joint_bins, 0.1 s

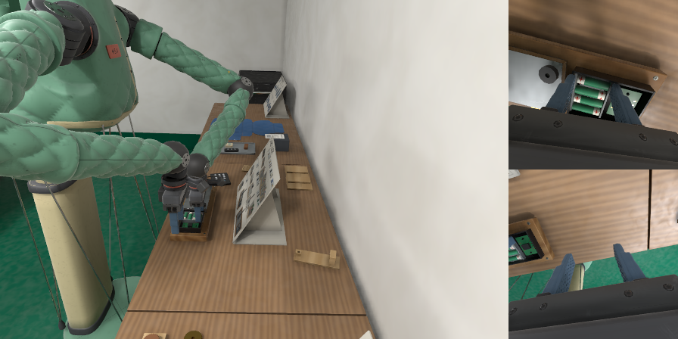R joints 56 79 -99 138 -128 69 -113, 398 -361 182, 0 0 -100, 0 -100 0, 60. L joints 64 12 -116 110 -124 79 -70, 421 -110 55, 0 12 -99, 0 -99 -12, 54. Torso joints 933. Base. Camera 603 -1183 745, 1 91 -42, 100 0 3

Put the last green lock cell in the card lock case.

128 128 128 128 128 128 128 139 129 128 129 130 129 129 129 148 128 128 128 128
